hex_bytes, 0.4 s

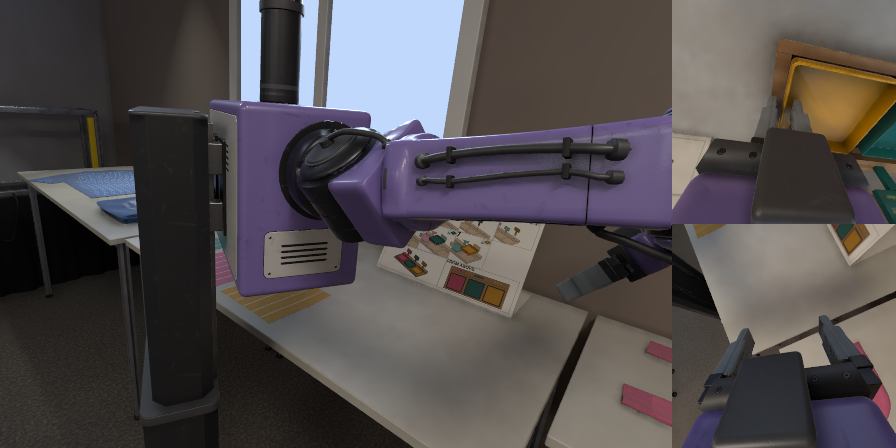R 406 227 527, -35 77 54, 84 0 55, 94. L 0 441 1114, 0 100 1, -75 0 66, 22. Base. Camera 473, 2 29 96, 100 -8 0

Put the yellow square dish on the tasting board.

8008008008008008000007F27FF78F800800800C33800800800
